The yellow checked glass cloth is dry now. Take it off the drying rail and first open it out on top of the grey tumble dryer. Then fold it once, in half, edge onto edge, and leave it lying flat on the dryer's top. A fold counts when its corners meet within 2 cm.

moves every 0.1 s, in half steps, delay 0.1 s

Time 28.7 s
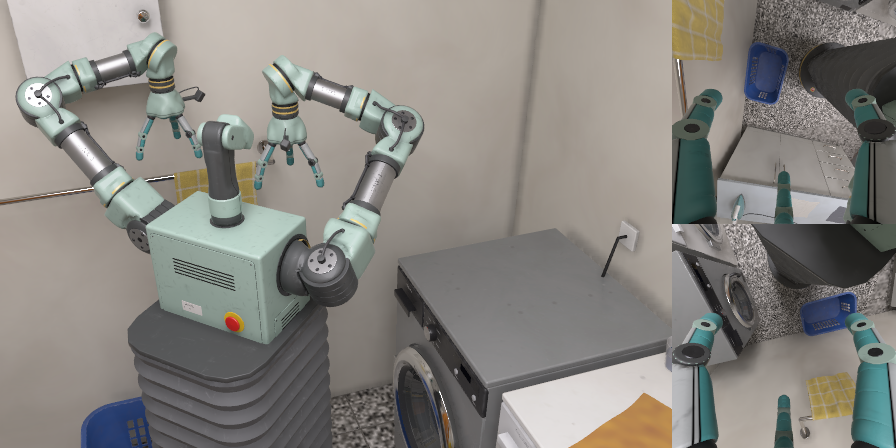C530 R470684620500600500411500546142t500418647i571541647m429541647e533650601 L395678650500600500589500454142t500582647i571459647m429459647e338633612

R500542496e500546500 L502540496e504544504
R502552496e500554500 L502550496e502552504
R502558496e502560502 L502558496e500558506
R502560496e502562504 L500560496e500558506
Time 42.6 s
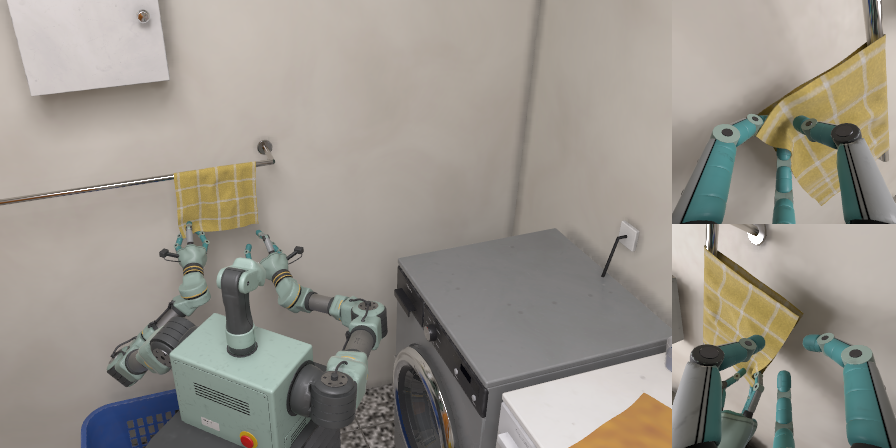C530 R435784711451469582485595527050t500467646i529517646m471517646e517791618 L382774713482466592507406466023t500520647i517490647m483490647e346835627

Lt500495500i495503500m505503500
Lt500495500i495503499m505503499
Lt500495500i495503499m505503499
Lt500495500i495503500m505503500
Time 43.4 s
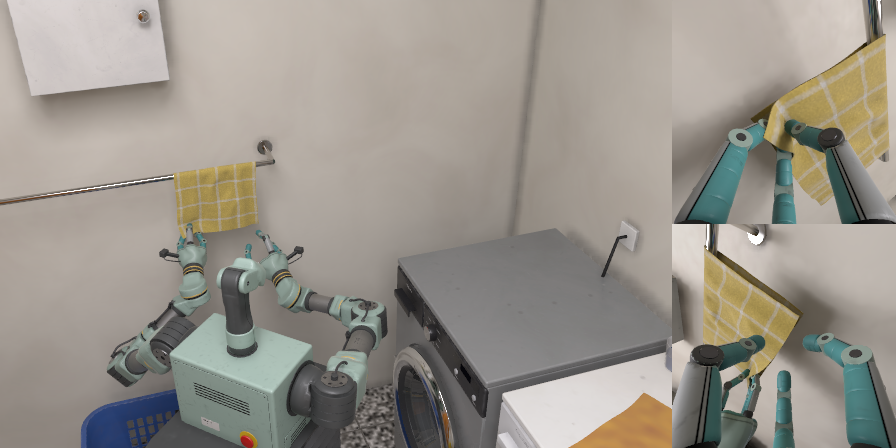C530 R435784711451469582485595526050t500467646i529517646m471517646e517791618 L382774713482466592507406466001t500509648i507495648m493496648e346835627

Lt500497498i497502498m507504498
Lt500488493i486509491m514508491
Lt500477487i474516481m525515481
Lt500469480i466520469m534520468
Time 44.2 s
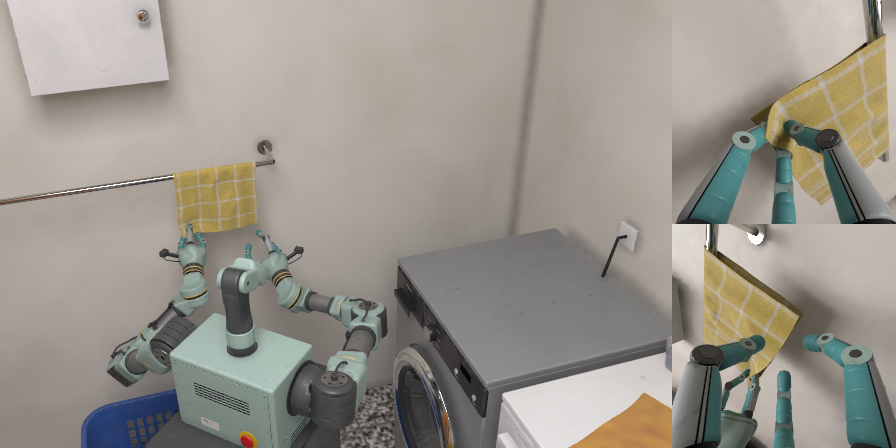C530 R435784711451469582485595527050t500467646i529517646m471517646e517791618 L382774713482466592507406466000t500508648i504495647m494496648e346835627

L506494480508510500500
L512490464516522502500
L516488450522530502500
L516486446524532502500
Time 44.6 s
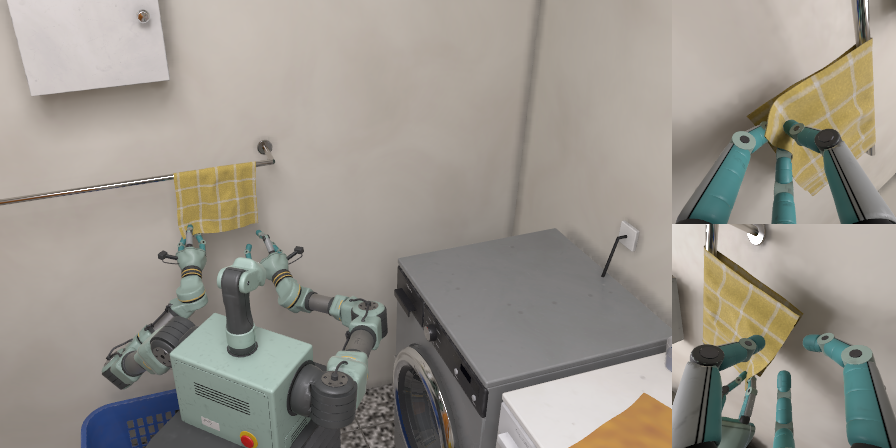C530 R435784711451469582485595526050t500467646i529517646m471517646e517791618 L384773710489461591505408461000t500508648i504495647m494496648e343835624

L518484446524534500500
L518482448524534500500
L518476448524534498500
L518474448524534498500
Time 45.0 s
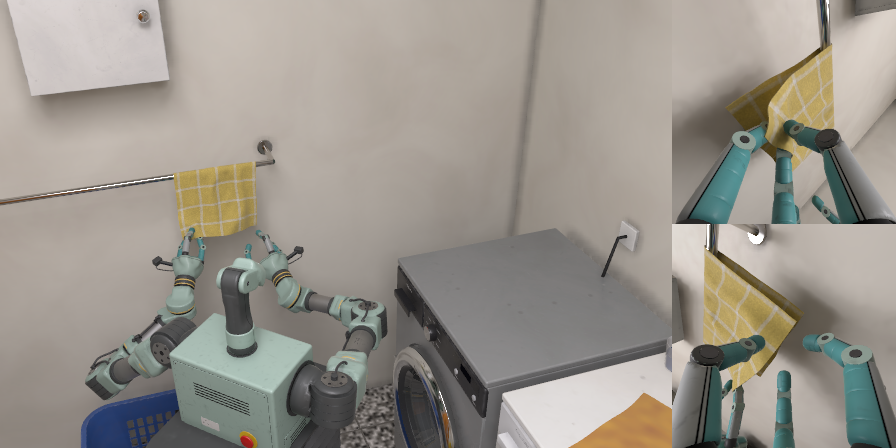C530 R435784711451469582485595527050t500467646i529517646m471517646e517791618 L387771701506449586495414449000t500508648i504495647m494496648e335834613

L516470450524534496500
L516472454522532496500
L510480466516522498500
hold
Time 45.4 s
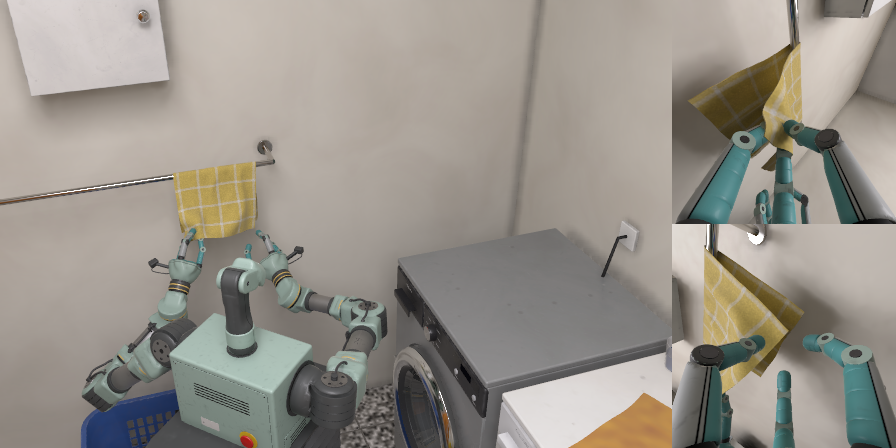C530 R435784711451469582485595527050t500467646i529517646m471517646e517791618 L390766692521438575483422440000t500508648i504495647m494496648e335837605

L502494492
hold
hold
hold
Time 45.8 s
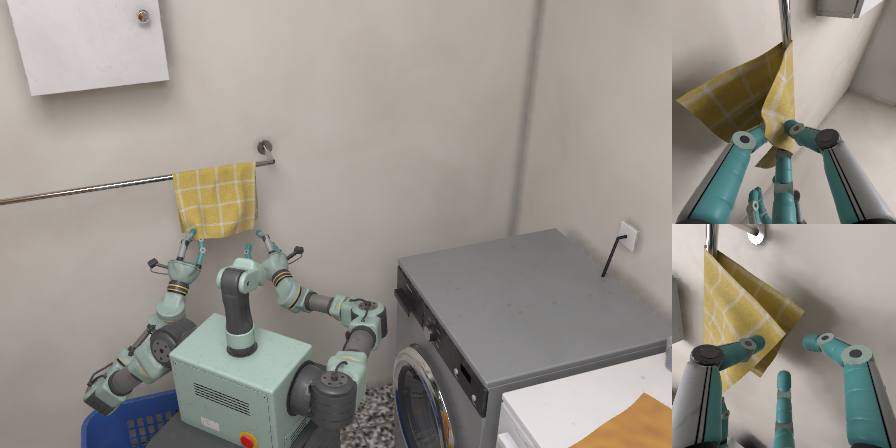C530 R435784711451469582485595526050t500467646i529517646m471517646e517791618 L390766691523436573481423439000t500508648i504495647m494496648e336839603

hold
hold
hold
hold
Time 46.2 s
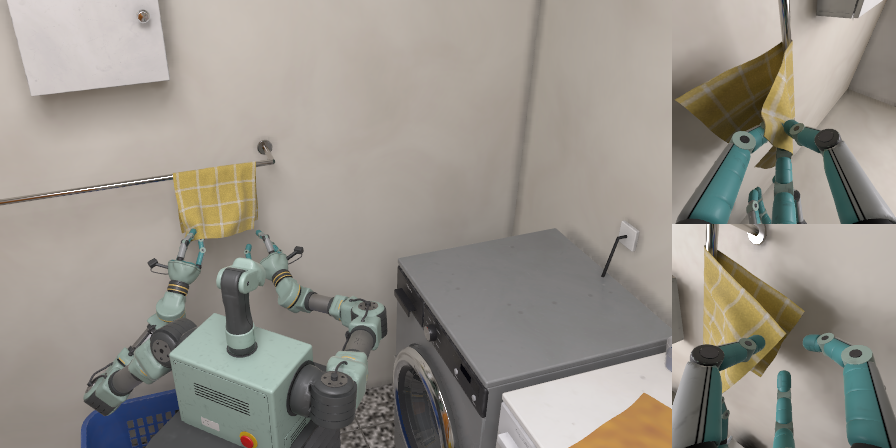C530 R435784711451469582485595526050t500467646i529517646m471517646e517791618 L391766691523436573481423439000t500508648i504495647m494496648e336839603

hold
R498494500500498502500
R482488514496488506500
R464480530494478512500
R456472538492472514500
R460468536490472512500
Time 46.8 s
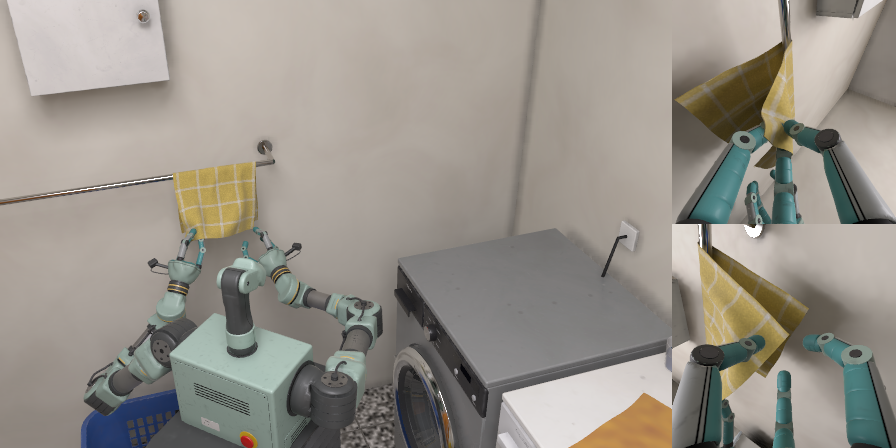C530 R431782714446469578479595523050t500467646i529517646m471517646e514791618 L391766691523436573481423439000t500508648i504495647m494496648e336839603

R474462524
R488454510496490504500
R500452494
R508456486
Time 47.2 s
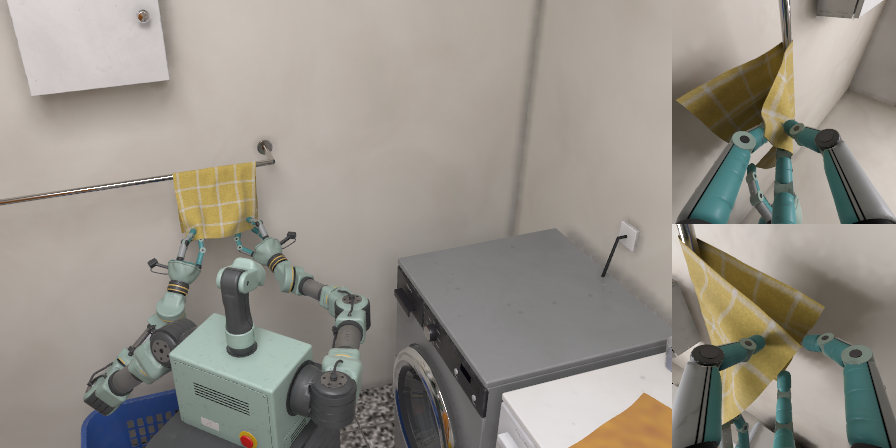C530 R426777718440469574473595517050t500467646i529517646m471517646e506787620 L390766691523436573481423439000t500508648i504495647m494496648e336839603

R510470486
hold
hold
hold
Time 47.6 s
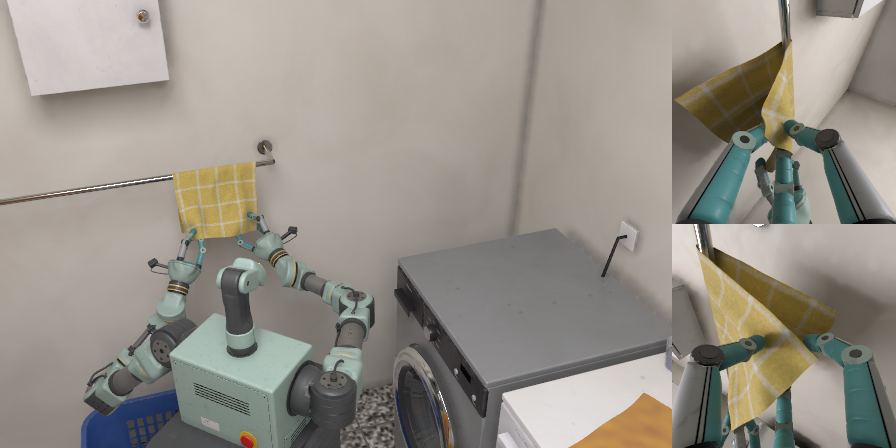C530 R427772717440469573472595517050t500467646i529517646m471517646e509784620 L391766691523436573481423439000t500508648i504495647m494496648e336839603

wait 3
Rt500503500i498499500m502498500
Rt500504500i496498500m504498500
Rt500504500m504498500
Rt500504500i496498500m504498500
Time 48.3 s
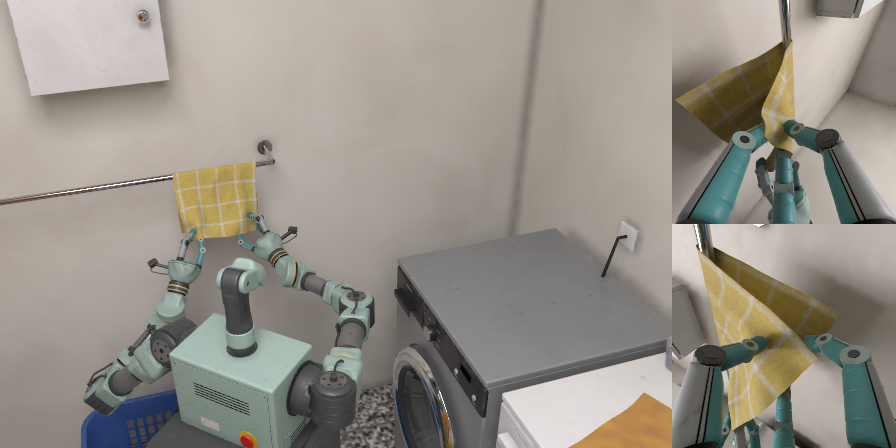C530 R427772717440469573472595517046t500470646i527516646m473515646e509784620 L391766691523436573481423439000t500508648i504495647m494496648e336839603

Rt500504500i496498500m504498500
Rt500504500i496498500m504498500
Rt500504500i496498500m504498500
Rt500504500i496498500m504497500
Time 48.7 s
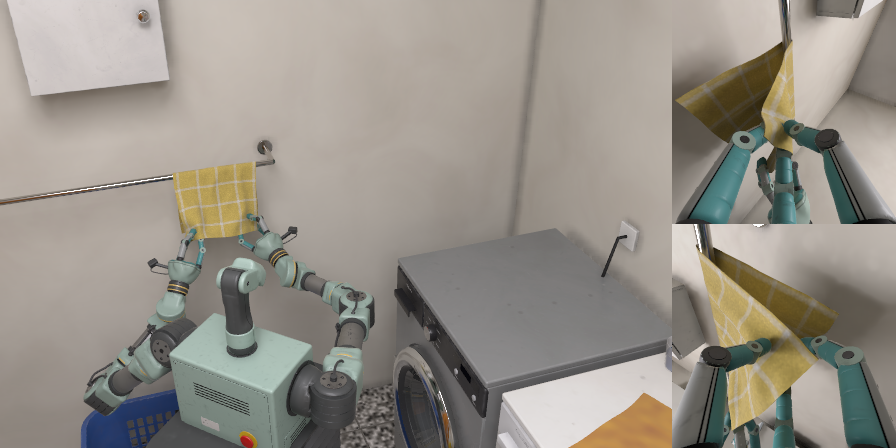C530 R427772717440469573472595517034t500475646i522513646m478513646e509784620 L391766691523436573481423439000t500508648i504495647m494496648e336839603

Rt500504500i496498500m504497500
Rt500504500i496497500m504497500
Rt500504500i496497500m504498500
Rt500504500i496497500m504498500
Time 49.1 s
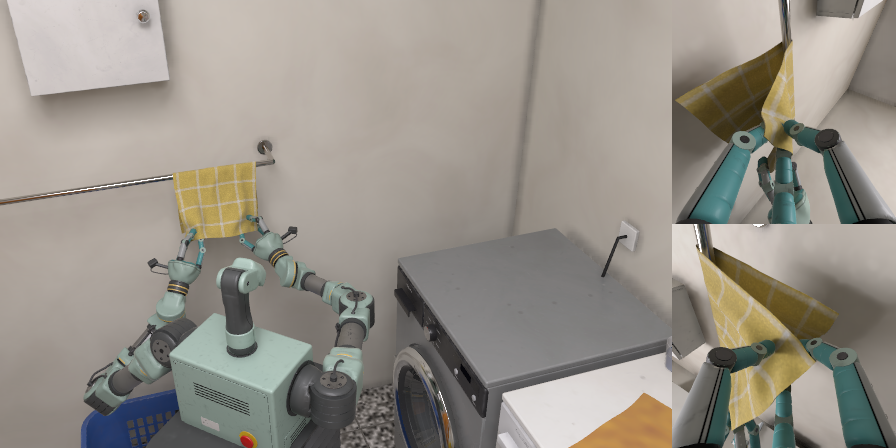C530 R427772717440469573472595517024t500480646i517510646m483510647e509784620 L391766691523436573481423439000t500508648i504495647m494496648e336839603

Rt500504500i496498500m504498500
Rt500504500i496498500m504498500
Rt500504500i496498500m504497500
Rt500504500i496497500m504497500
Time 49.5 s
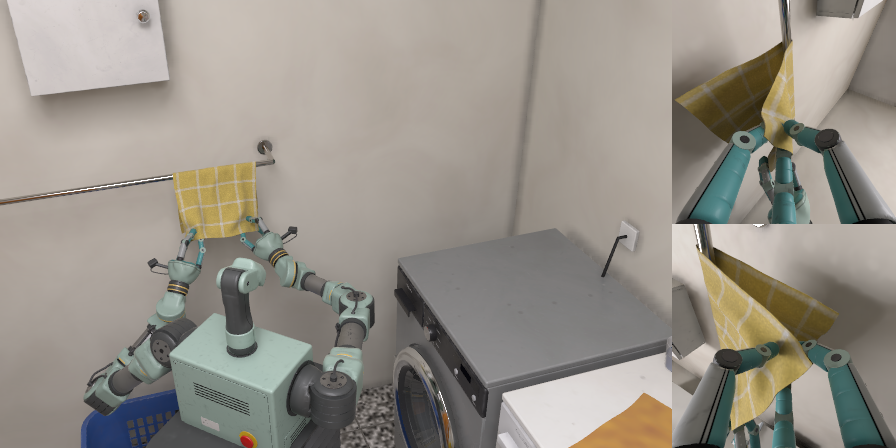C530 R427772717440469573472595517014t500485646i513508647m487507647e509784620 L391766691523436573481423439000t500508648i504495647m494496648e336839603

Rt500504500i496497500m505497500
Rt500504500i496497500m505498500
Rt500504500i495498500m505498500
Rt500504500i495498500m505497500
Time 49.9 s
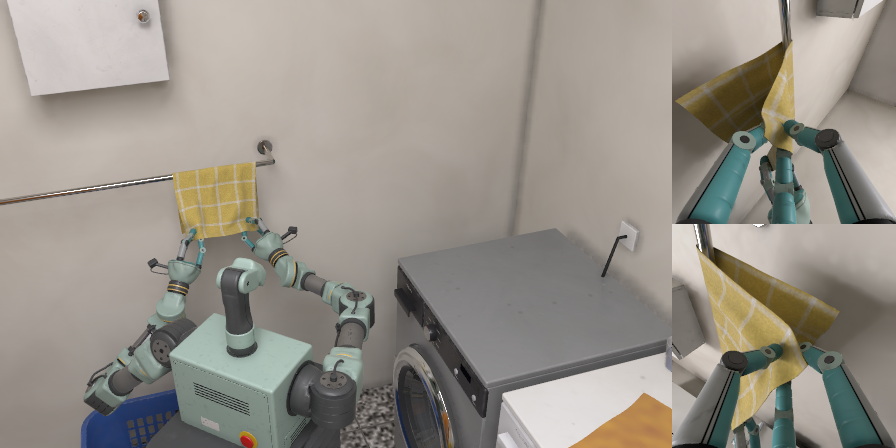C530 R427772717440469573472595517003t500490647i509505647m492505647e509784620 L391766691523436573481423439000t500508648i504495647m494496648e336839603

Rt500505500i494497499m506496499
Rt500506500i494496499m507496499
Rt500503499i493495499m505497498
Rt500513493i485491491m516490490
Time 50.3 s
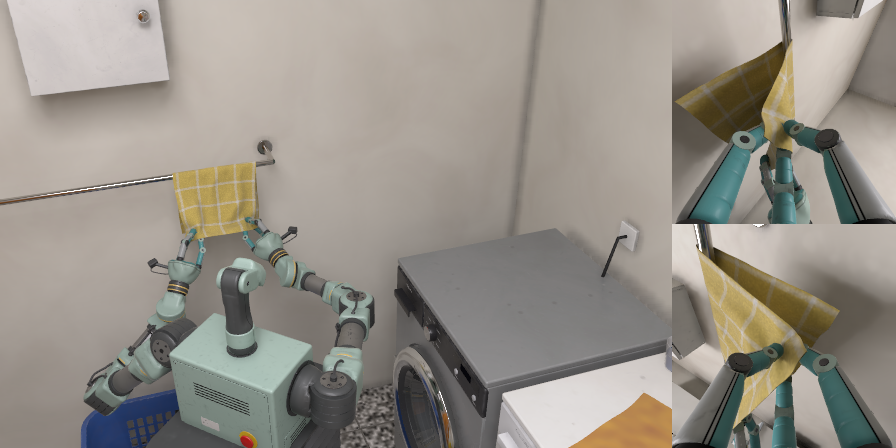C530 R427772717440469573472595517001t500491649i507504649m494505650e509784620 L391766691523436573481423439000t500508648i504495647m494496648e336839603

Rt500523486i474484479m528483478
Rt500531479i466480467m536479467
hold
Rt500530480i467480469
hold
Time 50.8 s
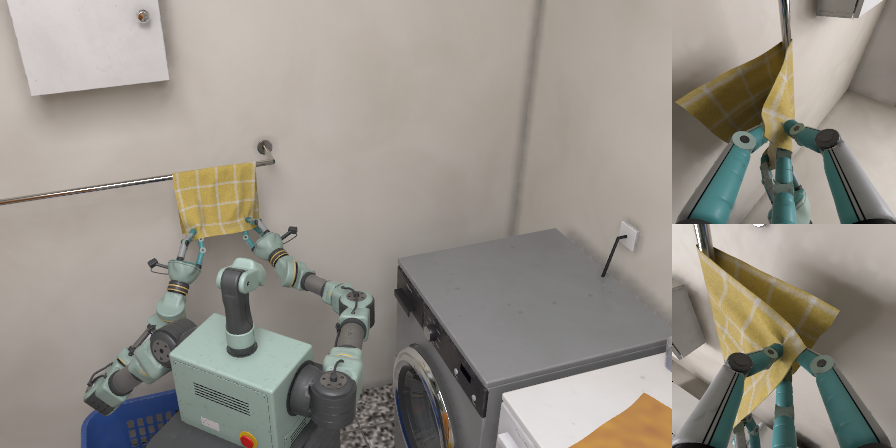C530 R427772717440469573472595517000t500491648i505503648m495504649e509784620 L391766691523436573481423439000t500508648i504495647m494496648e336839603

hold
hold
hold
hold
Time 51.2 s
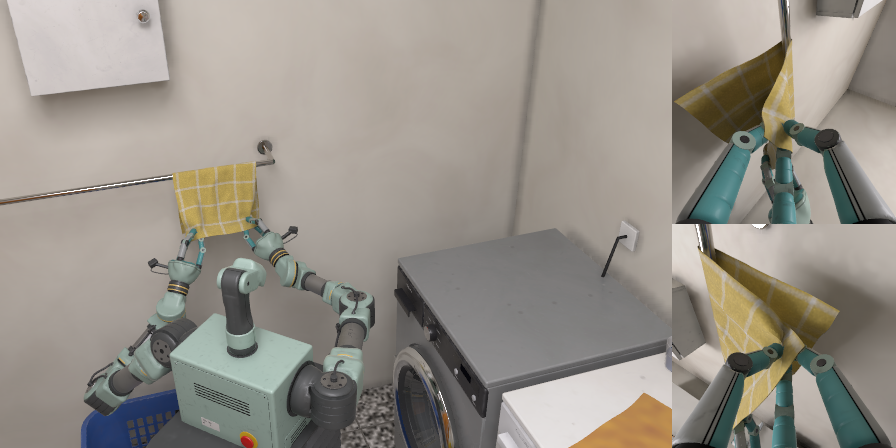C530 R427772717440469574472595517000t500491649i506502648m496503648e509784620 L391766691523436573481423439000t500508648i504495647m494496648e336839603

hold
hold
hold
hold
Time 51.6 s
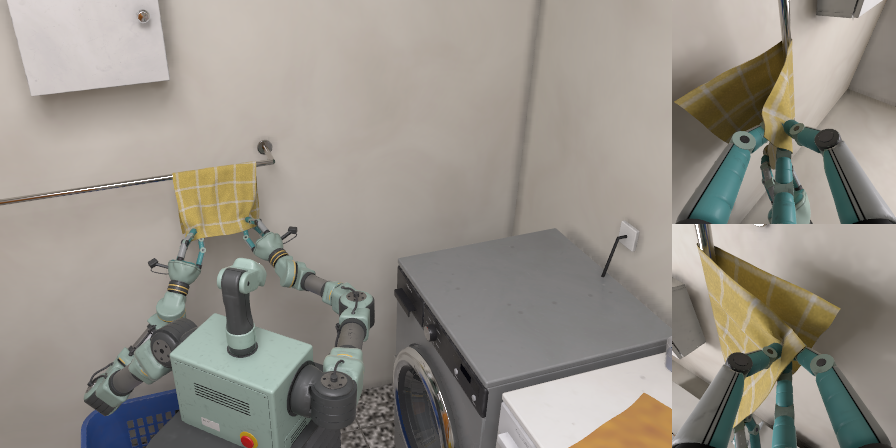C530 R427772717440469573472594517000t500490649i506502648m496503648e509784620 L391766691523436573481423439000t500508648i504495647m494496648e336839603

hold
Rm533480469
hold
R500496496
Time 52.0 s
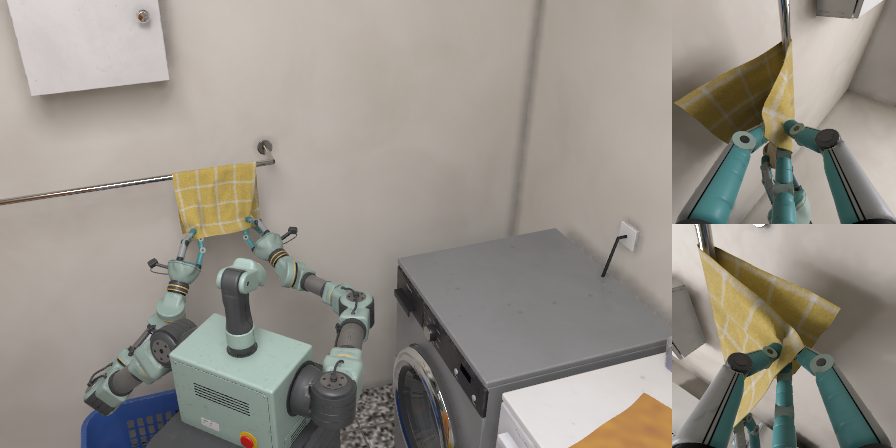C530 R427772717440469573472594517000t500490649i506501648m496503648e509784620 L390765691523436573481423439000t500508648i504495647m494496648e336839603

hold
hold
hold
hold
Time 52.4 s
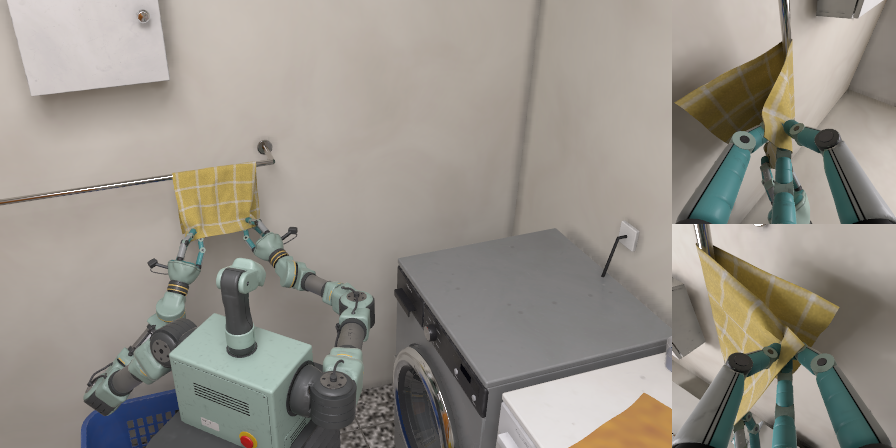C530 R428772717440469573472595517000t500491649i507502648m497504648e509784620 L391766691523436573481423439000t500508648i504495647m494496648e336839603

hold
hold
hold
hold
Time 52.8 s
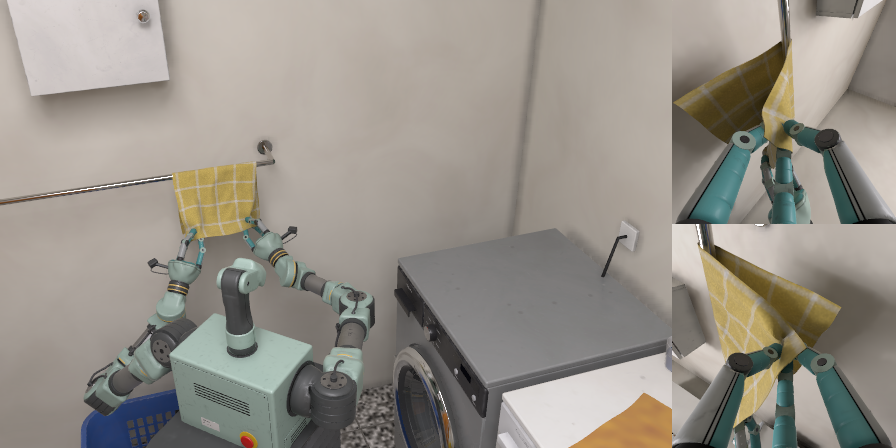C530 R427772717439469573472595517000t500491649i507502649m497504648e509784620 L391765691523436573481423439000t500508648i504495647m494496648e336839603

Ri464481468
hold
hold
hold
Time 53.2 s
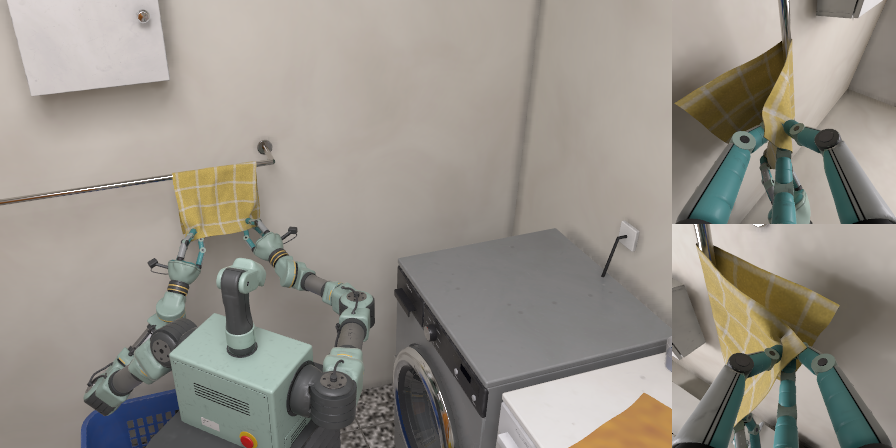C530 R427772717440469573472595517000t500494647i508504650m499507648e509784620 L391766691523436573481423439000t500508648i504495647m494496648e336839603

hold
hold
hold
hold
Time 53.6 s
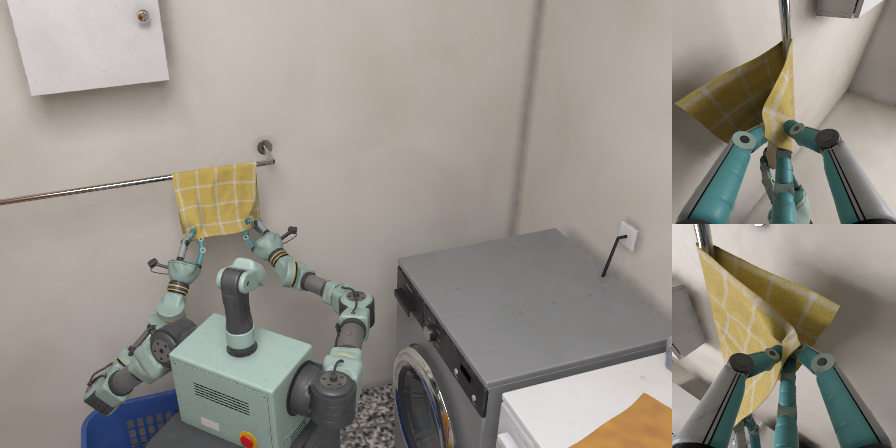C530 R427772717440469573472595517000t500494647i509503650m500507647e509784620 L391766691523436573481423439000t500508648i504495647m494496648e336839603

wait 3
R500490496e494490502 L500490498
R500476496e496474502 L500476498e498480504
R500456496e496458502 L500458496e496460504
R502440494e498446500 L502440496e494444508
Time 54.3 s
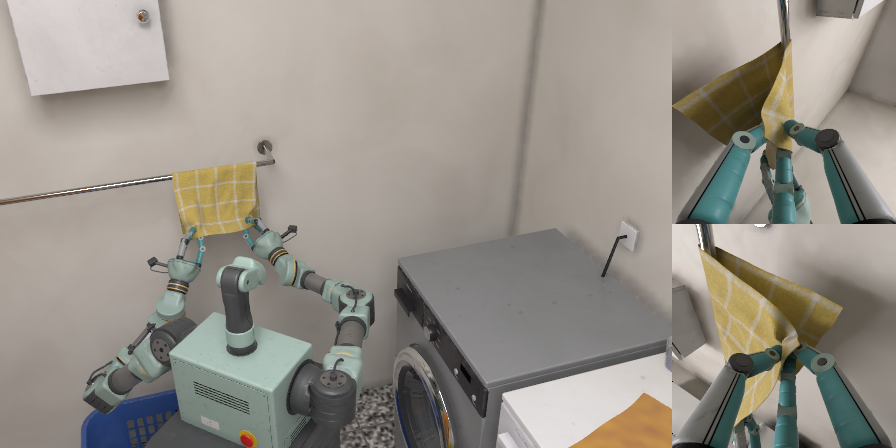C530 R427771717440469573472595517000t500494647i509503650m500507647e509783620 L390765691523436573481423439000t500508648i504495647m494496648e336838604

R502430494e498440500 L502432496e494436510
R502436494e498442500 L502436496e498440506
R500440496e496446500 L502440498e500446504
R500446496e496450500 L500444498e502450502
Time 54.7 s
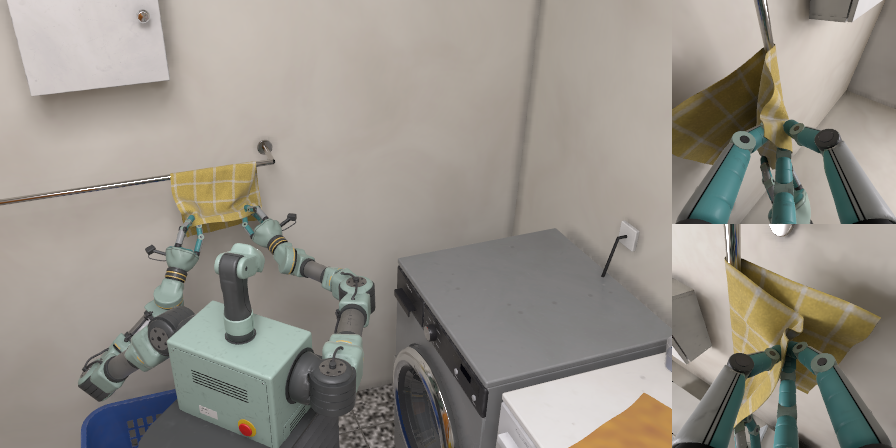C530 R427761717440469573472595517000t500494647i509503650m500507647e509773620 L391754691523436573481423439000t500508648i504495647m494496648e334827605

R500446496e496452500 L500446498e502452502
R500448496e496452500 L500448496e502454500
R500450494e496454500 L500450496e504456498
R502458494e494458500 L502458496e512464492
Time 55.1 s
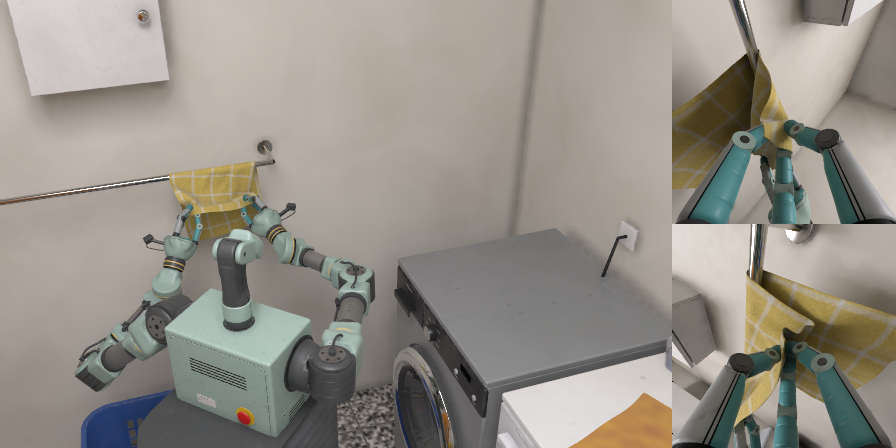C530 R427751717440469573472595517000t500494647i509503650m500507647e509764620 L391744691523436573481423439000t500508648i504495647m494496648e334818605

R502474494 Le512478492
R502488496
hold
L500496498
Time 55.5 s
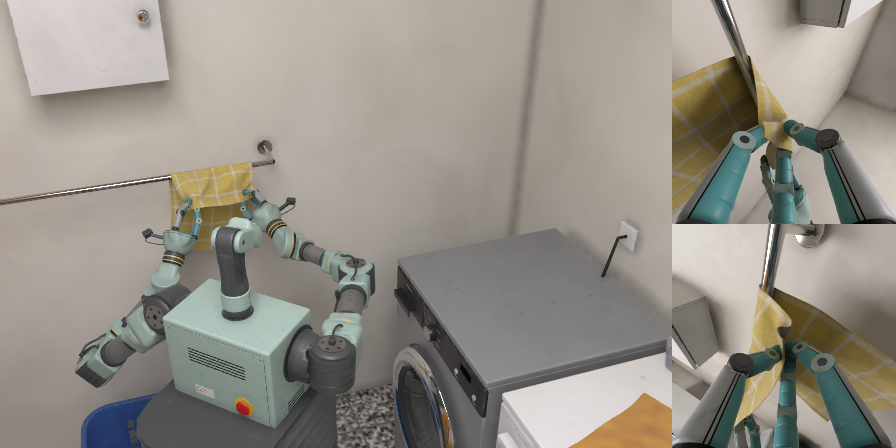C530 R427747717440469573472595517000t500494647i509503650m500507647e509758620 L391741691523436573481423439000t500508648i504495647m494496648e336813603

hold
hold
hold
hold
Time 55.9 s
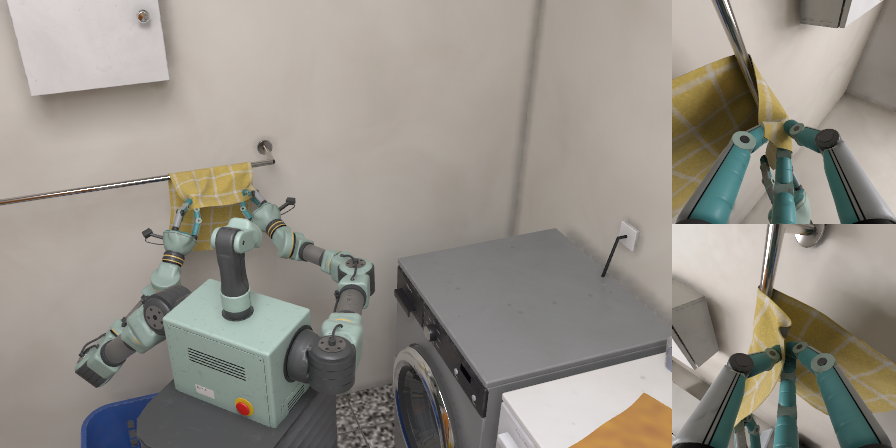C530 R427747717440469573472595517000t500494647i509503650m500507647e509759620 L391741691523436573481423439000t500508648i504495647m494496648e336813604

hold
hold
hold
hold
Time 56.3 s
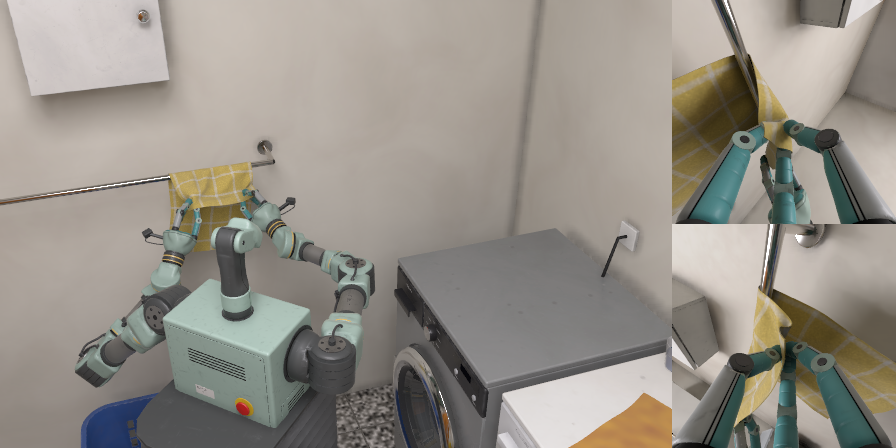C530 R427747717440469573472595517000t500494647i509503650m500507647e509758620 L391741691523436573481423439000t500508648i504495647m494496648e336813604

hold
hold
hold
hold
hold
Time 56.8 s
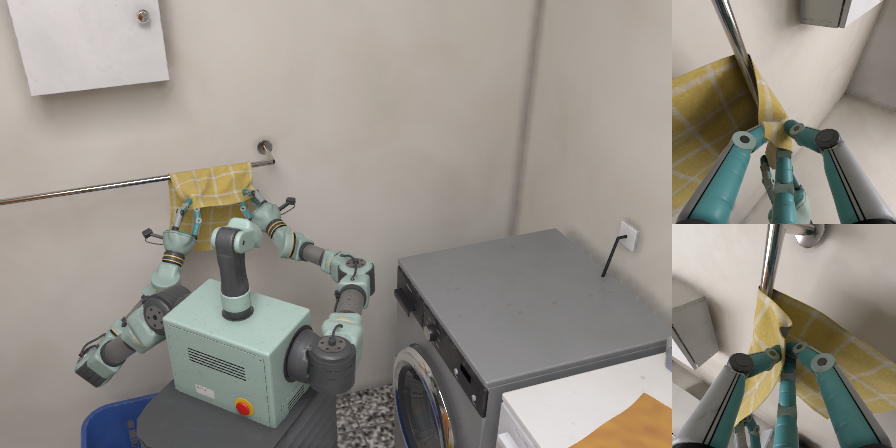C530 R427747717440469573472595517000t500494647i509503650m500507647e509758620 L391741691523436573481423439000t500508648i504495647m494496648e336813604

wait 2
Le520518500
Le538536500
Le554548500
Le556546500
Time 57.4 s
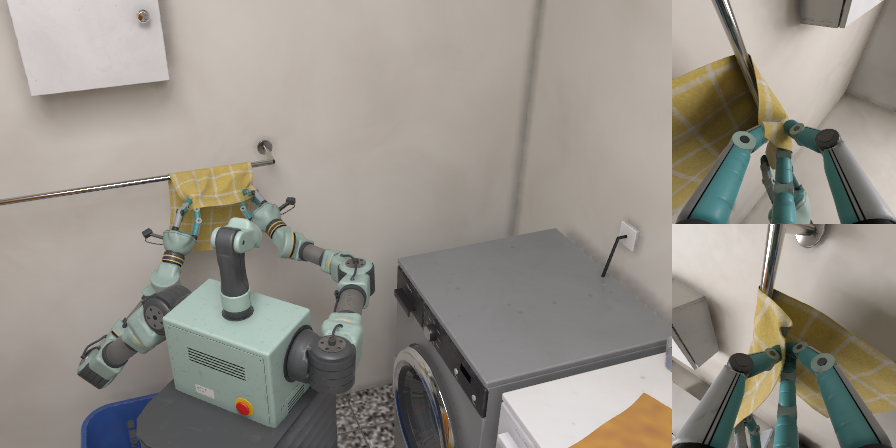C530 R427747717440469573472595517000t500494647i509503650m500507647e509758620 L391741691523436573481423439000t500508648i504495647m494496648e338816603

Le552540502
Le548534502
Le544532504
Le542526504
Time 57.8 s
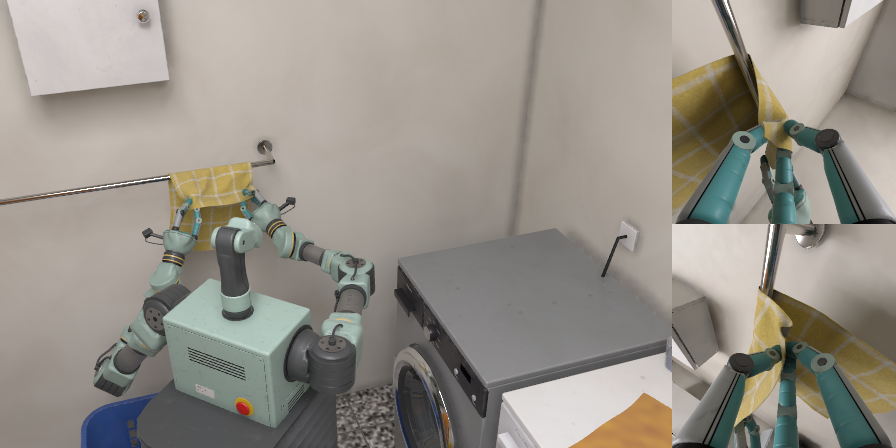C530 R427747717440469573472595517000t500494647i509503650m500507647e509758620 L391741691523436573481423439000t500508648i504495647m494496648e347823603

Le540524506
Le538522506
Le536520506
R518486492500506498500 L512490500496508502500e508500514
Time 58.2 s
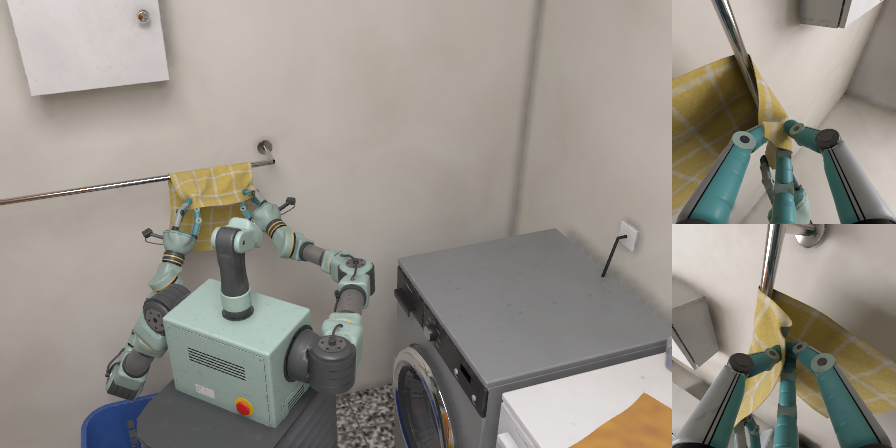C530 R427747717440469573472595517000t500494647i509503650m500507647e509758620 L391740691523436573481423439000t500508648i504495647m494496648e353827604

R546468484500514494500 L532480506488520506500e462466530
R574454478498524490500 L550470510480530512500
R588446474498528488500 L562466512476536514500
R592446474496530486500 L564464512476536514500
